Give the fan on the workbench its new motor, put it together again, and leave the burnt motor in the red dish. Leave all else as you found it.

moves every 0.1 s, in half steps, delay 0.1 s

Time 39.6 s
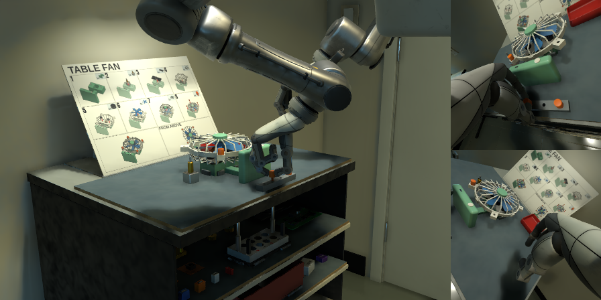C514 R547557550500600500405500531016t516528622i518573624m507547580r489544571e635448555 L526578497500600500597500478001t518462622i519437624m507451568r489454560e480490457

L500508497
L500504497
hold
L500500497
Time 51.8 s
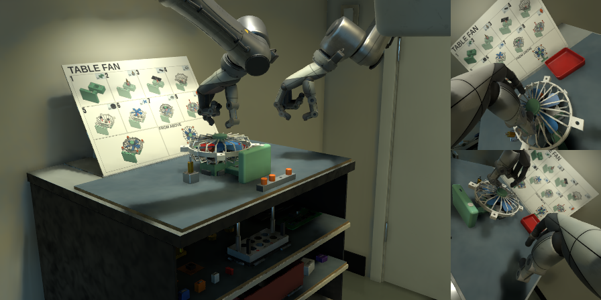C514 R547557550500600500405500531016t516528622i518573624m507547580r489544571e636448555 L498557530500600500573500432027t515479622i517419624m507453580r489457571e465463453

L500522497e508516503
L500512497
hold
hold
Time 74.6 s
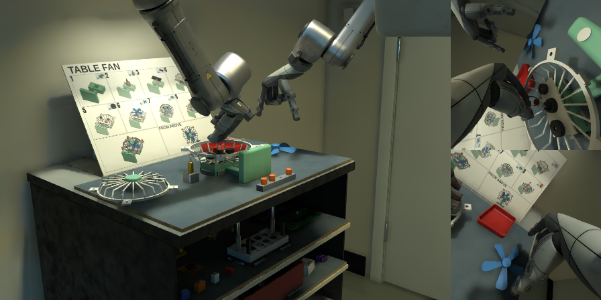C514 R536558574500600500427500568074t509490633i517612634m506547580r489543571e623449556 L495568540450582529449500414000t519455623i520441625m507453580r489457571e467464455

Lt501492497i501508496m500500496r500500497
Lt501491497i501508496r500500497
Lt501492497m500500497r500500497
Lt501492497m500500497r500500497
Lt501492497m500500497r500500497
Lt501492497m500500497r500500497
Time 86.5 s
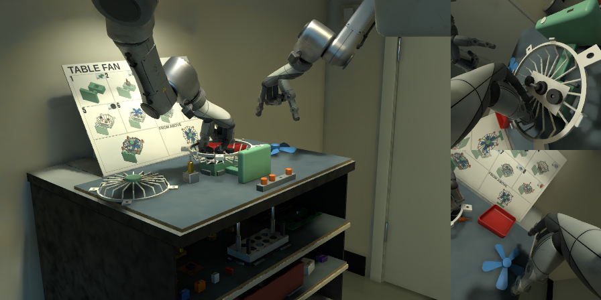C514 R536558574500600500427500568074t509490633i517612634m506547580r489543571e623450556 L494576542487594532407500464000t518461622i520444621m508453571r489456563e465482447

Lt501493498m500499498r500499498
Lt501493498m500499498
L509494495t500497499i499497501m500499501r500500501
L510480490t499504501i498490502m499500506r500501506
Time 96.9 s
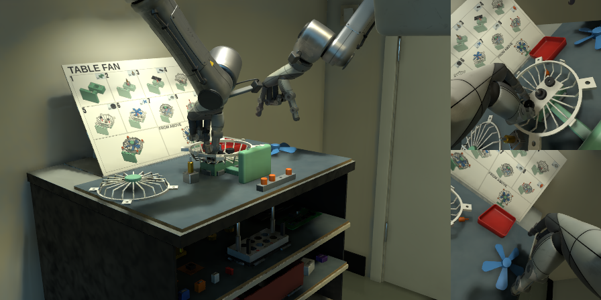C514 R536558574500600500427500568074t509490633i517612634m506547580r489543571e623449556 L492571524502600501555500417007t516468635i517436635m507452575r490456566e463461451

L502496497498378503500t502480494i503515495m500500497r500499497e573540556
L502496497498380503500t502478493i503517494m500500497r500499497
L505498496498410503500t502479493m500500497e557540534
L504498498498458503500t502480493m500500497r500499498
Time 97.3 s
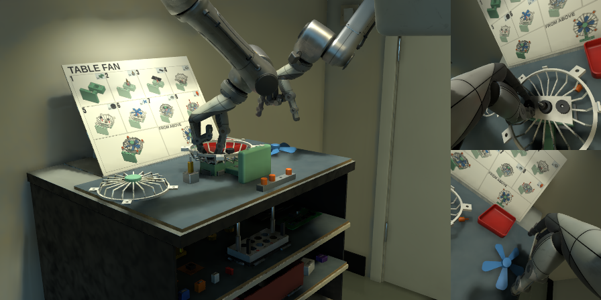C514 R536558574500600500427500568074t509490633i517612634m506547580r489543571e623450556 L492571524501600501600499490006t516467634i518436635m507452572r489455562e475469461

Lt502481494i503519493m500499497
Lt501482494r499498499
Lt501482494
Lt501484495i502517494
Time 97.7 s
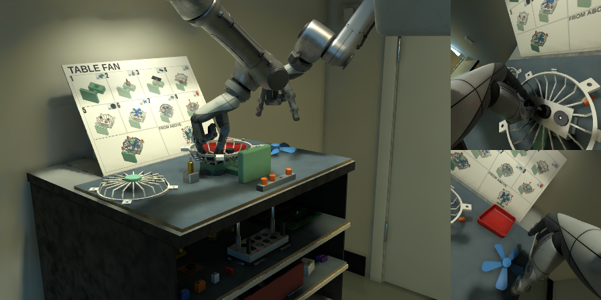C514 R536558574500600500427500568074t509490633i517612634m506547580r489543571e623449556 L492571524500600500600500509006t516466634i518435636m507451568r489454560e479471463

Lt501493498i501508498r500501500
L501498498500502500500t500501500i501500500r501501500
L501496498500532500500i500499500
L500496500501574498500t500501500e462470478
L498496499501600498500t500501500i500500499
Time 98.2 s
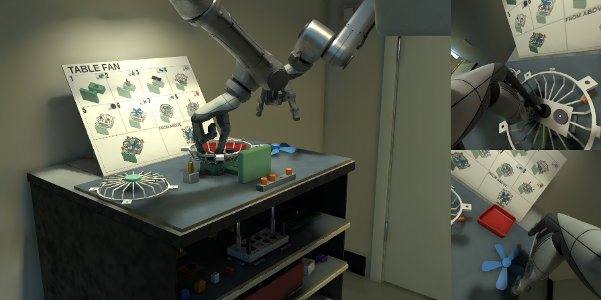C514 R537558574500600500427500568074t509490633i517612634m506547580r489543571e623449556 L492571524499600499600501500009t516467634i518432636m507451568r489454560e478470462

L501494496501606498500t500502500i500499500e445458463
L499494494501606498500t499505500i499495500m500500502r500501502
L500494497501608498500r500501506e447474454
L500498497501608498500t500502500m500501507r500501507
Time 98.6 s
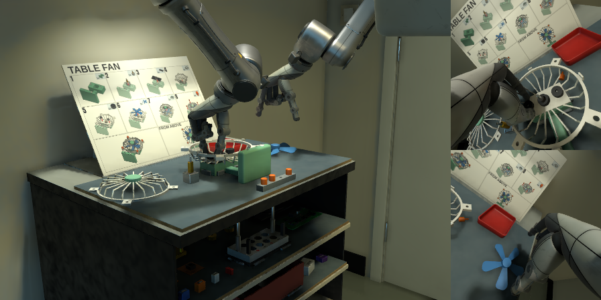C514 R536558574500600500427500568074t509490633i517612634m506547580r489543571e623449556 L492570524499600500573500431012t515470634i517431636m507451568r490454561e467461455

L501502496501606496500t500499500m500503507r500501506e455494450
L498504493501578496500m500501507r500501505
L495502494501534498500m500500506
L500498497r500501502
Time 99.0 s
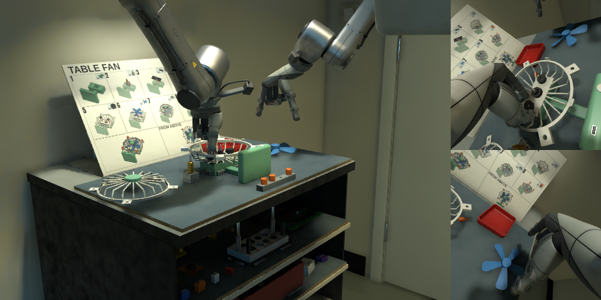C514 R536558574500600500427500568074t509490633i517612634m506547580r489543571e623449556 L493571524499600500510500401014t515471634i517428636m507454576r490456569e459458447

Lr500500501
hold
hold
R500498497
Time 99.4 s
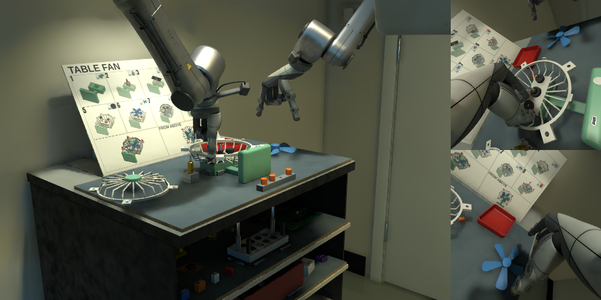C514 R537558574500600500427500568074t509490633i517612634m506547580r489543571e623449556 L493571524500600500507500400014t515471634i517428636m507453580r490456571e458459446

Lt501496500i500505500
Lt501495500i500507500
L500498497t501495500i500507500
Lt500500499i500507500
Lt500498499i500503499
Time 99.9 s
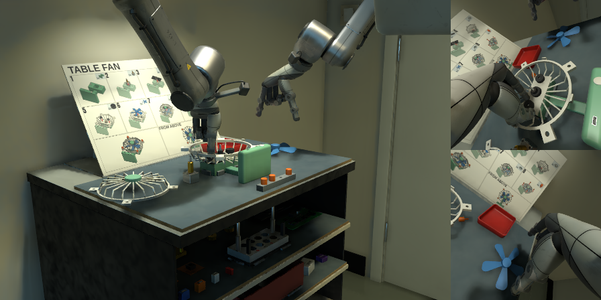C514 R536558574500600500427500568074t509490633i517612634m506547580r489543571e623449556 L492571524500600500507500400009t515468635i517433636m507453580r490456571e458459445

L500500497500498500500t501491498i502509497m500500499r500500499
L500500497500476500500t502484496i503515494m500500496r500500497
L498498499501430498500t502479494i503519493e525504530
L498498499501396498500t502480494m500500497r500500497
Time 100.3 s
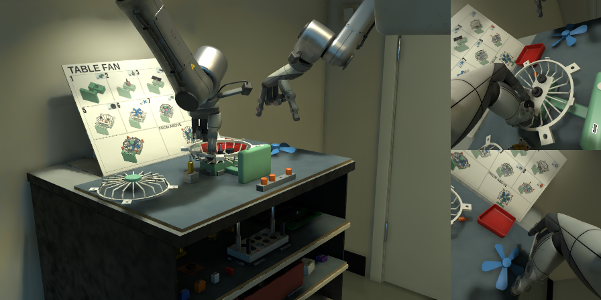C514 R536558574500600500427500568074t509490633i517612634m506547580r489543571e623449556 L492571524500600500521500402007t516467634i518436636m507453578r490456569e459459446

L501498498499382502500t502480494m500500497r500500497e557520557
L502498497498380503500t502480494i503517494m500500497r500500497e568526563
L502498497498380503500t502479494m500500497r500500497
L502498497499380502500t502480493m500500497r500499497e571546549
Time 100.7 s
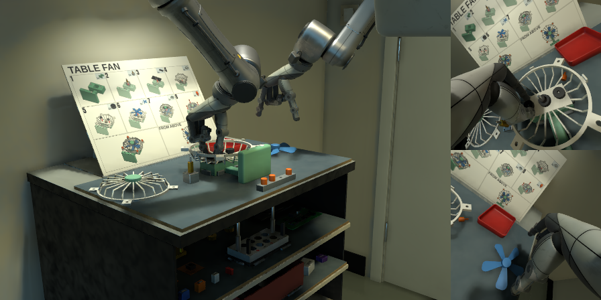C514 R537558574500600500427500568074t509490633i517612634m506547580r489543571e623450556 L492571524501600501582499442007t516467634i517437635m507453574r490456566e468463456

L502498497499378502500t502480493m500500497r500499497
L504498495498402503500t502480494i503518493m500500497r500499497
L504498495498448503500t502481494m500500497
Lt502481494m500499497r499499498
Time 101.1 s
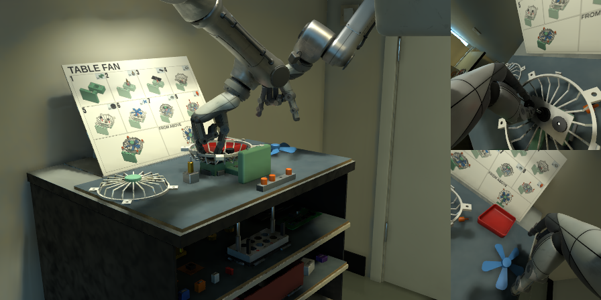C514 R537558574500600500427500568074t509490633i517612634m506547580r489543571e623450556 L492571524500600500597500525006t516466634i517435636m507452570r490455561e480472463

Lt501482494r499498499
Lt501482494
Lt501483495
Lt500492498i501509497
Lt500501500i500499500r500501500
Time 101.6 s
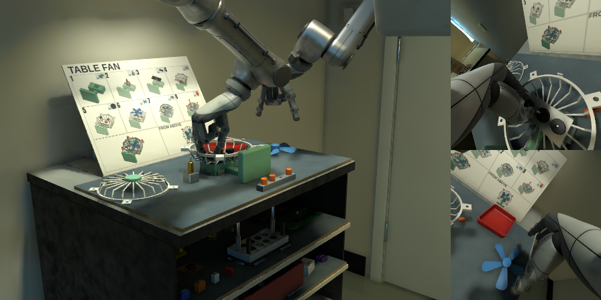C514 R536558574500600500427500568074t509490633i517612634m506547580r489543571e623449556 L492571524499600500596501527006t516466634i517435636m507451568r489453560e482473464

L501498498500532500500e490486497
L500498500500580500500t500501500
L498496499501610498500t500501500i500501500e443454469
L500492497501618498500t500502500i500500499
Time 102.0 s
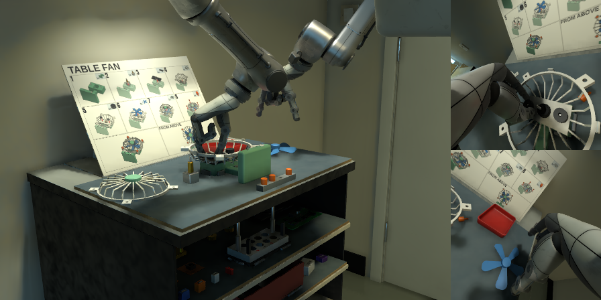C514 R537558574500600500427500568074t509490633i517612634m506547580r489543571e623450556 L492571524499600500599501490010t516468634i517432636m507451568r489454560e478470462

L501494496501620498500t499505499i499495499m500500502r500500501e437456454
L501496496501620498500t499505500m500501505r500502505
L501498496500620497500t500502500m500501504r501503507e442476445
L500502497500620497500t500499500m500501507r501502507
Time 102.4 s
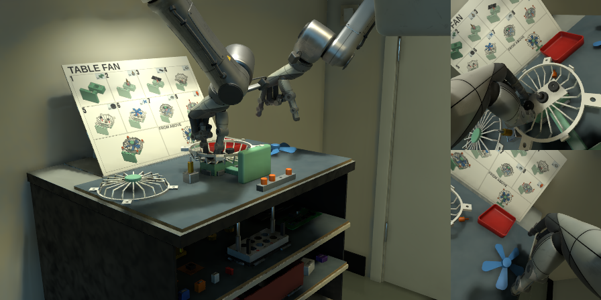C514 R537558574500600500427500568074t509490633i517612634m506547580r489543571e623450556 L493570524499600500555500417016t515473634i516428635m507452571r489455563e466461454

L496502495501590496500t500498500m500500505r500500506e461504455
L495502494502542497500m499499504
L498498496m499500502
Li500501500m500501503r500500501
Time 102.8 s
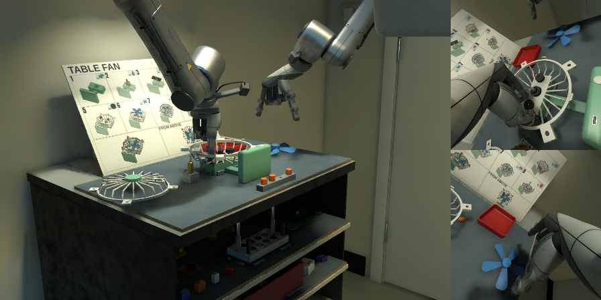C514 R536558574500600500427500568074t509490633i517612634m506547580r489543571e623450556 L492571524499600500507500400015t515471634i516427635m507453577r489456570e458459446

L500498497500500497500m500500502
Lm500500503
L498498499500500500500
Lt500498500i500503500m500500501
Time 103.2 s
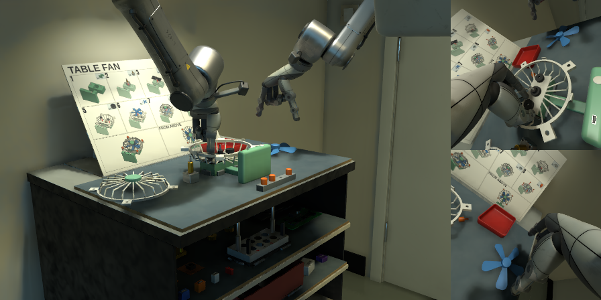C514 R537558574500600500427500568074t509490633i517612634m506547580r489543571e623450556 L492571524500600500507500400014t515471634i516428635m507453580r489456571e458459445

Lt500496500i500505500
hold
L500498497500498500500t501496500i501505500
Lt500501500i501505500
Li500503500
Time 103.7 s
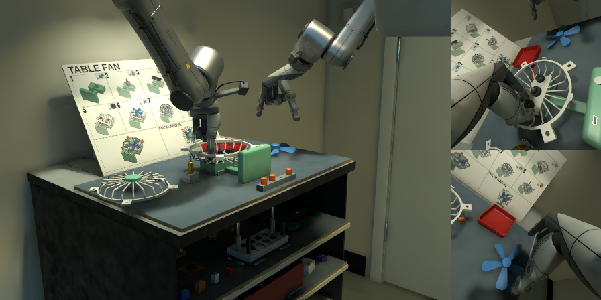C514 R537558574500600500427500568074t509490633i517612634m506547580r489543571e623450556 L492571524500600500507500400009t515468634i516432635m507453580r489456571e458459446

L501498498500478500500t501493498i501506498m500500499
L500498500501430498500t501486496i502513495m500500497r500500497e527504531
L500498497503394500500t502480494i503517493m500500496
L502498497500382503500t502481494i502515494r500500497e557522557
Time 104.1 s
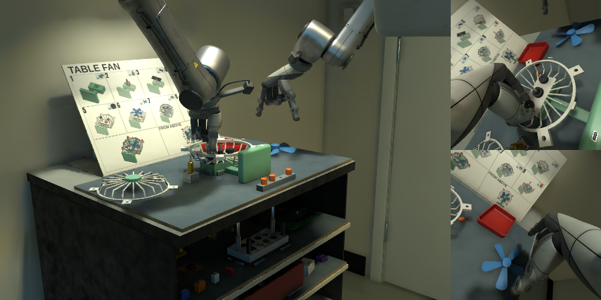C514 R536558574500600500427500568074t509490633i517612634m506547580r489543571e623450556 L492571524501600500530500405007t515468634i517436635m507453579r489456570e460459448

L502498497498380503500t502481495m500500497r500500497e568528563
L501496498498380503500t501482495m500500497r500500497
L502496497499380502500t502482495m500500497r500500497e569546548
L502498497499380502500t502481494m500500497r500499497
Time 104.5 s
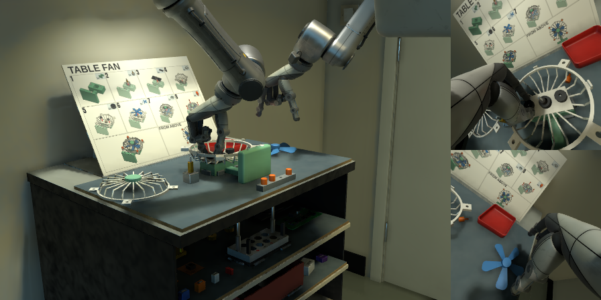C514 R537558574500600500427500568074t509490633i517612634m506547580r489543571e623450556 L492571524501600501592499461006t516467634i517436635m507453575r489456566e471465458

L504498498498402503500t502482494m500500497r500499497
L504498498498448503500t502482494m500500497r500499497
L502498497t501483495i503516494m500500497
Lt501484495i503517494m500499497r500499498
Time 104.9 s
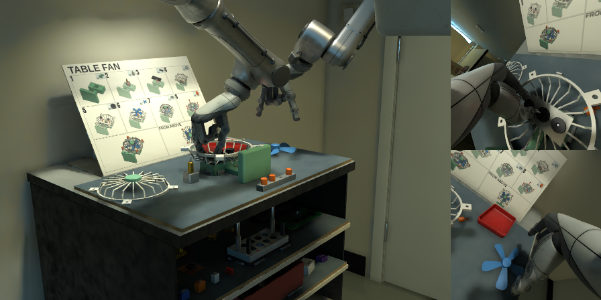C514 R537558574500600500427500568074t509490633i517612634m506547580r489543571e623450556 L492571524500600500596500526006t516466634i517435635m507453571r489455562e481473464

Lt501484495
Lt501488497i502513496
Lt500496499i500504499m500500501r500500501
L501498498500508500500t500501500i500499500m500501501r500501501e502494501
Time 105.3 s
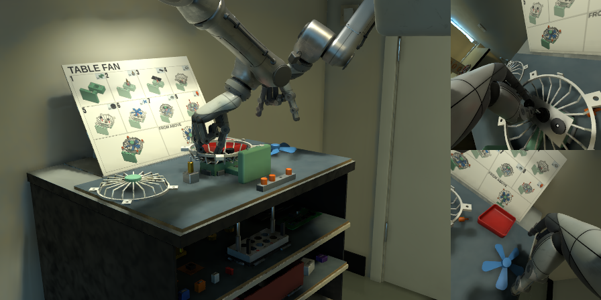C514 R536558574500600500427500568074t509490633i517612634m506547580r489543571e623449556 L492571524500600500596500527007t516466634i517434635m507452568r489454560e482473464

L500498500500550500500m500501501e481476493
L500498500501594498500t500501500
L500496497501614498500t500501500i500501500e442452468
L498492496501620498500t500503500i500499500
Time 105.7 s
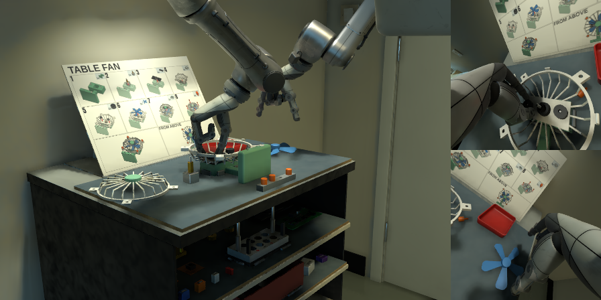C514 R537558574500600500427500568074t509490633i517612634m506547580r489543571e623449556 L492571524500600500598500481009t516468634i517432635m507453569r489455561e477469462

L498494496501620498500e437462451
L501498496501620498500
L501500496501620498500e444484444
L499502494501614496500i500499500m500500501
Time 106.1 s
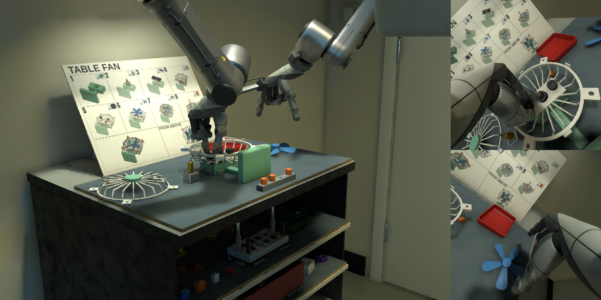C514 R537558574500600500427500568074t509490633i517612634m506547580r489543571e623449556 L493570525499600500548500412012t515470634i517431635m507453569r489455561e465460453

L498502493501572496500m500500502r500500502
L496500495501528498500i500499500m500500502
Li499498500m500502504r500501505
Lm500502504r500501506
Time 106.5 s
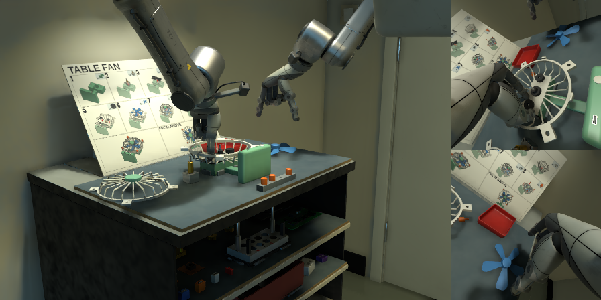C514 R536558574500600500427500568074t509490633i517612634m506547580r489543571e623450556 L492571524499600500506500400012t515470634i517430635m507453571r489455563e458459446

Lm499500507r500501506
Lm499498505r500500504
Lt500501501m500499504r500500503
Lt500498501i500504500m500499503
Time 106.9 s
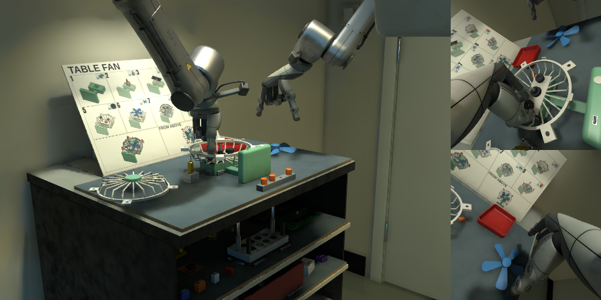C514 R537558574500600500427500568074t509490633i517612634m506547580r489543571e623450556 L492571524500600500506500400013t515470634i516428635m507454578r489456570e458459445

L500498497501498498500t500496500i500505500
Lt501494500i500505500
Lt500499500i500506500
Li501506500
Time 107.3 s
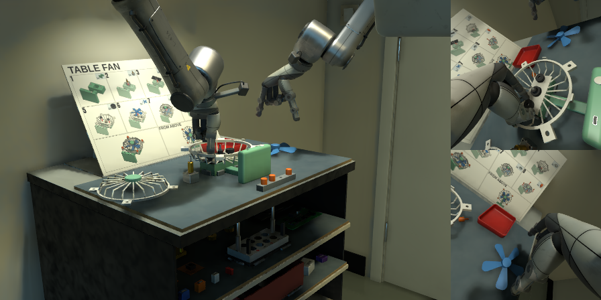C514 R537558574500600500427500568074t509490633i517612634m506547580r489543571e623450556 L492571524500600500507500400009t515468635i516433636m507453580r489456571e457460445

L498498499500498500500t501494499i501505499
L501498498500468500500t502486496i502510496m500500497r500500497e517494521
L501498498500422500500t502483495i502512495
L500498497500390500500t501486496i501509497m500500496r500500497e548512552
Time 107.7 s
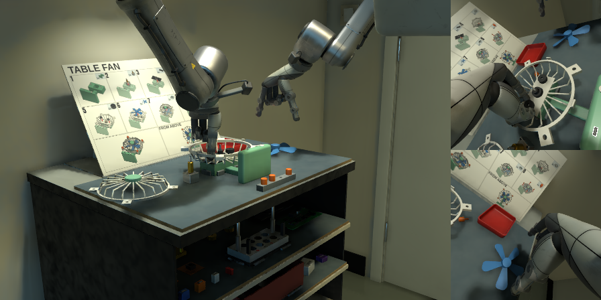C514 R536558574500600500427500568074t509490633i517612634m506547580r489543571e623450556 L492571524501600500524500403007t516468635i517436635m507453579r489456570e459459446

L500498497499380502500t502484496i501510497m500500497r500500497
L501498498500380503500t502483495i502512496m500500497r500500497e566532559
L501498498499380504500t502481494i502514495m500500497r500500497
L501496498498380503500t502480493i502516494m500500497r500499497e570548547
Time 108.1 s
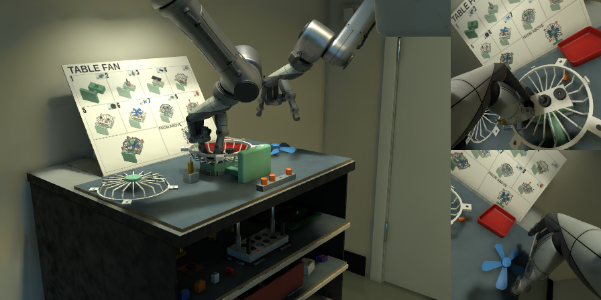C514 R537558574500600500427500568074t509490633i517612634m506547580r489543571e623450556 L492571524501600502589499455007t516467634i517436635m507453575r489456566e469463456

L502496497499380502500t502480493m500500497r500499497e571550542
L502498497499410502500t502480494i503516494m500500497r500499497
L502498497499456502500t502481494m500500497r500499497
L502498497499488502500t502482494m500500497
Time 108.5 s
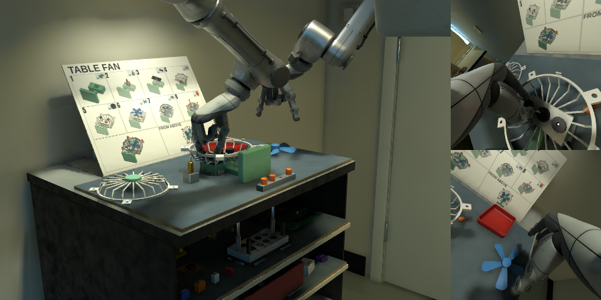C514 R536558574500600500427500568074t509490633i517612634m506547580r489543571e623450556 L492571524500600501597499526006t516466634i517435635m507452571r489455562e480472463

Lt502482494m500499497r500499499
Lt502482494r500499499
Lt501489497i501511496
Lt500498500i500502500m500501501r500501500
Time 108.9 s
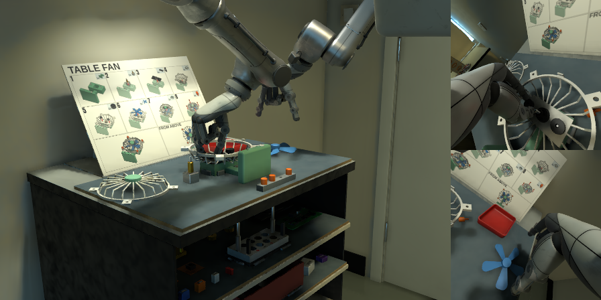C514 R536558574500600500427500568074t509490633i517612634m506547580r489543571e623449556 L492571524500600501596500528006t516466634i517435635m507451568r489454560e482473464

L500496500500520500500t500501500i500499500
L498496499500564500500e471474488
L498496499500602500500t500501499i500500499m500500501
L500494497500618500500t500501500e440452464
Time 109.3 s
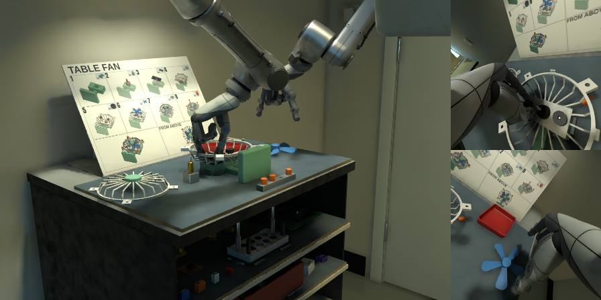C514 R537558574500600500427500568074t509490633i517612634m506547580r489543571e623450556 L492571524499600500600501497009t516467634i517432636m507452569r489455560e479470463

L498494496501622498500t500504500i500497500
L498496496501620498500e436462448
L499500494500620497500t500503500
L501502496500620497500t500501500i500499500e446484443
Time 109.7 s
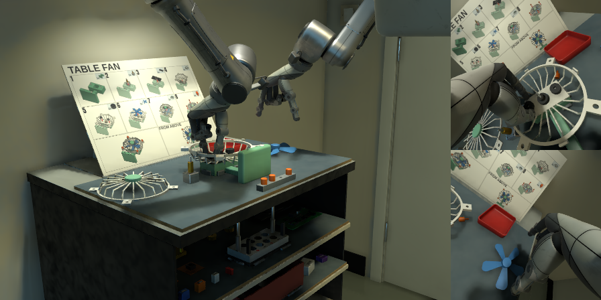C514 R536558574500600500427500568074t509490633i517612634m506547580r489543571e623450556 L492570525499600500561501421014t515471634i517430636m507452570r489455560e467461455

L498502493501604498500t500499500i499499500m500502503r500501505
L496500492501558498500i499499500m500503505r500501506
L496500495501518496500m500500507r500501506
Lm500499506r500501506
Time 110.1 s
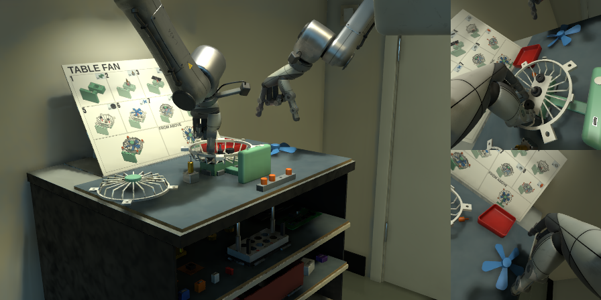C514 R536558574500600500427500568074t509490633i517612634m506547580r489543571e623450556 L492571524499600500507500400013t515471634i516429636m507455574r489456566e458459446

hold
Lm500500502r500500503
Lt500497500i500504500m500499502
Lt501496500i500505500r500500501
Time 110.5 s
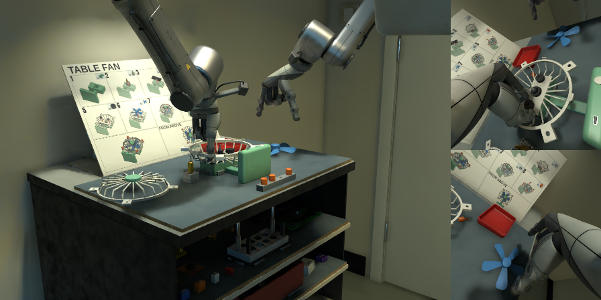C514 R537558574500600500427500568074t509490633i517612634m506547580r489543571e623449556 L492571524500600500507500400013t515470634i516428636m507454578r489457571e458460445

Lt501496500i501506500
L500498497500498500500t500501500i501506500
Lt500499500i500502500
L501498498t501492498i501507497m500500499r500500499
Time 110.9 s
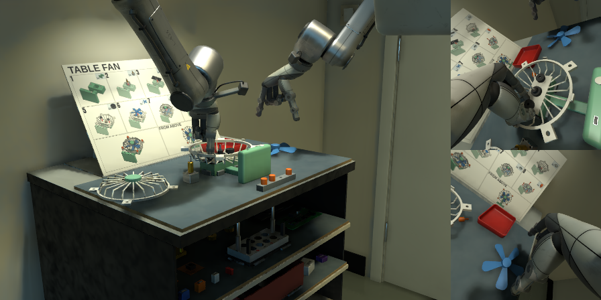C514 R536558574500600500427500568074t509490633i517612634m506547580r489543571e623449556 L492571524501600500508500400010t515469634i517434636m507453580r489457571e458460445

L501498498500472500500t502484496i502513495m500500496r500500497e512498514
L501498498502426501500t502480494i503518493e532500537
L501498498502394501500t502480494m500500497r500500497
L501496498500382500500t502480494m500500497r500500497e556524556
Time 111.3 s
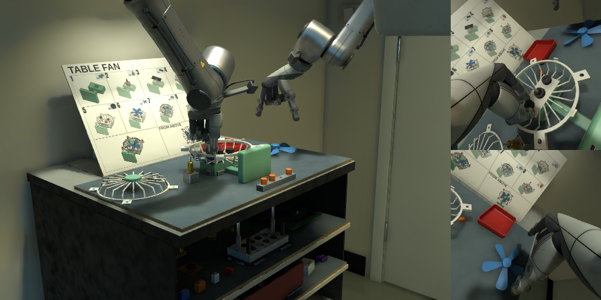C514 R536558574500600500427500568074t509490633i517612634m506547580r489543571e623450556 L492571524501600501541500409007t516468634i517436635m507452576r489457569e460459448

L502498497499380502500t502480494i502515495m500500497r500500497e564530557
L502498497498380503500t502480494m500500497r500500497
L502496497498378503500t502480494m500500497r500499497e570548547
L502496497498378503500t502480493m500500497r500499497
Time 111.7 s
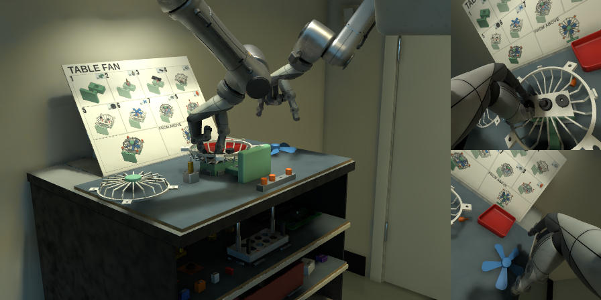C514 R537558574500600500427500568074t509490633i517612634m506547580r489543571e623449556 L492571524501600501597499474007t516467634i517436635m507452573r489457565e471466458

L502498497498406503500t502481494i503516494m500500497r500499497e560540531
L502498497499454502500t502481494m500500497r500499498
Lt502482494m500499497r500499498
Lt502482494r500498499
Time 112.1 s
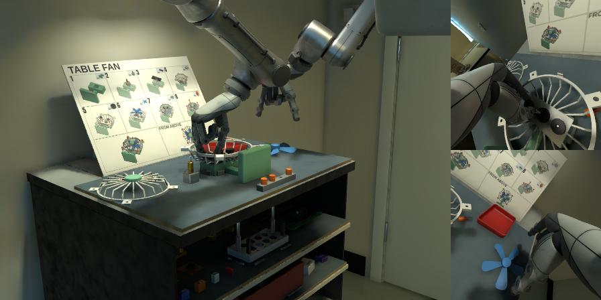C514 R537558574500600500427500568074t509490633i517612634m506547580r489543571e623450556 L492571524500600500596500527006t516466634i517435635m507452569r489455561e481473464

Lt502482494
Lt502486496i502514495
Lt500495499i500505499r500501500
L501498498500506500500t500501500i500499500
L500498500500544500500
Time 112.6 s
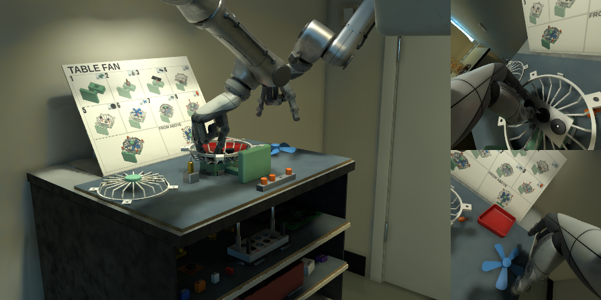C514 R537558574500600500427500568074t509490633i517612634m506547580r489543571e623449556 L492571524500600500596500527007t516467634i517435636m507451568r489454561e482473464

L500498500500590500500t500501500e459464481
L500496497500614500500t500501500i500501500
L499492494501620498500t500503500i500498500e436452458
L499494494501620498500t500504500i500497500e435458450
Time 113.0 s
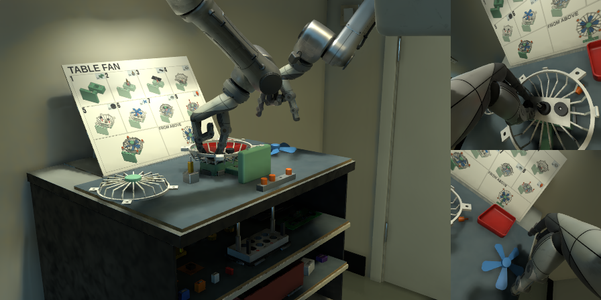C514 R537558574500600500427500568074t509490633i517612634m506547580r489543571e623449556 L492571525499600500596501473010t515469634i517433636m507451568r489455561e474466460

L501496496501620498500e441468449
L501502496500620497500t500501500i499497500m500501505r500501504
L501502496501616496500t500499500m499501506r500502507e450498446
L498502493501576496500m499500506r500502507
